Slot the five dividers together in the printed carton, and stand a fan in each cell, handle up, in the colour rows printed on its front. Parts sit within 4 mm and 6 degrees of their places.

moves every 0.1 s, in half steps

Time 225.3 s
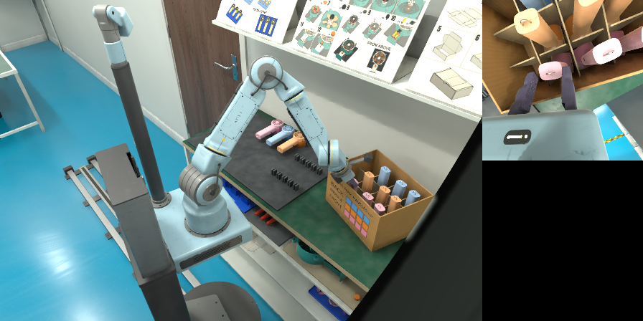C539 R584727491555583510523497403041e509625513

R478436521499486502500
R463456553498466504500
R448486586496448505500
R446502601493440506500
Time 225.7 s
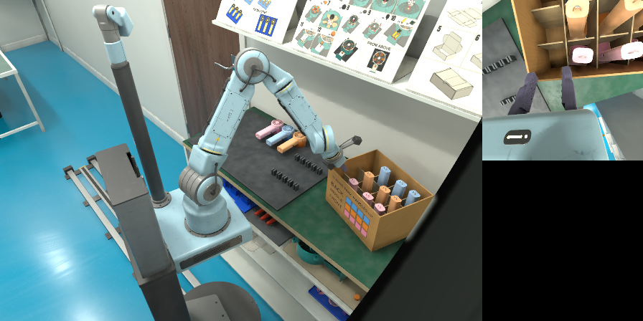C539 R575720505548585524550496414041e499616507

R445504598493438506500
R443508593495438506500
R443512588492438507500
R441512583490436507500
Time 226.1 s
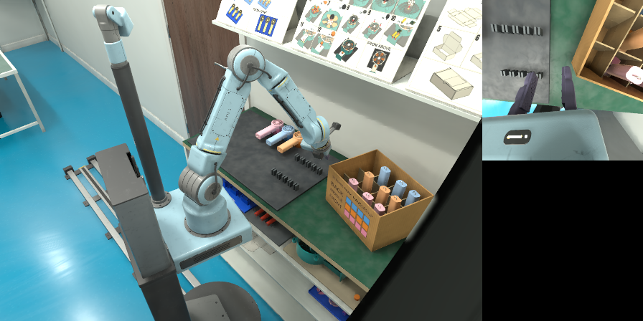C539 R563721525529588537584495447041e495614508

R437512577491438505500
R436512568491440505500
R435512561489438506500
R437514548486440502500
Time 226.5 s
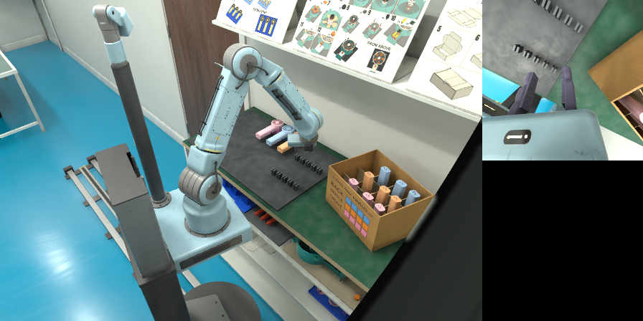C539 R549724539508592538599495491041e492615512

R439518538485440500500
R440520535483440499500
R445522534484440497500
R453522531483442494500
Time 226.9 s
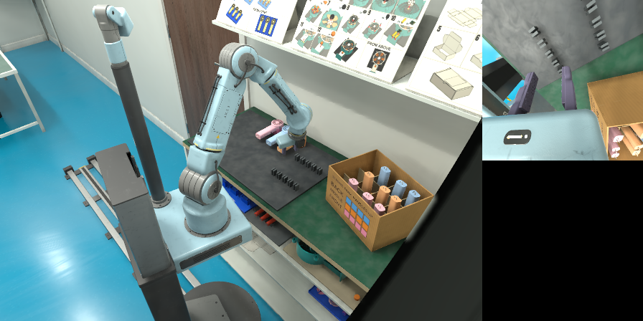C539 R536728547495596527593494537041e489616517

R462522527484442493500
R466524526483440490500
R471524524484442486500
R478524525485442484500
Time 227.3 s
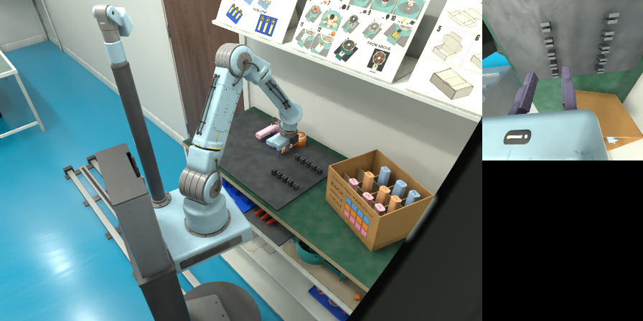C539 R530733552494599513570494571041e486618524

R484524526486442483500
R488526532489444480500
R487526538493444477500
R488524545495444476500
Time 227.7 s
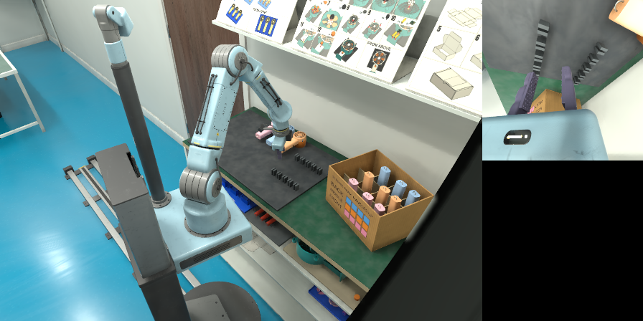C539 R526739560508600505526493596041e482622532

R488522552495444476500
R489520559498444475500
R489520563501444474500
R490520566502444472500
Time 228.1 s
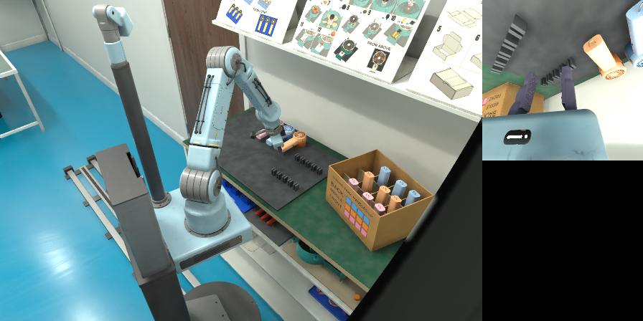C539 R524744573524597511482494598041e477626539

R488518569503446473500
R487516569505448474500
R487516562504452476500
R491514549505462480500
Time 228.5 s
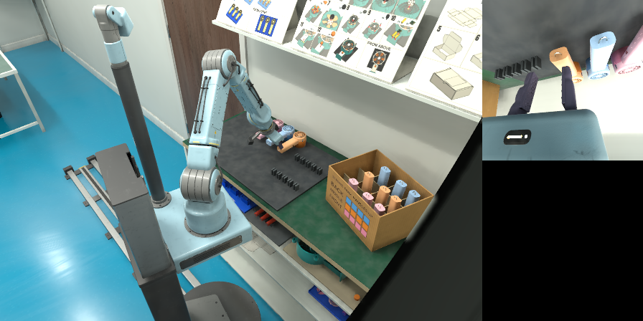C539 R521748588535590525445498584041e472631546

R497510536504472486500
R500504520503486493500
hold
R499500497500500500500
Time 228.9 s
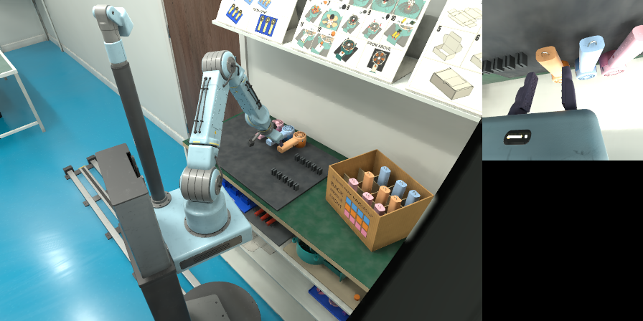C539 R521749591537588530438500578041e471633548

hold
R500502500501500498511
R503514503509500489500
R507526503519500478500
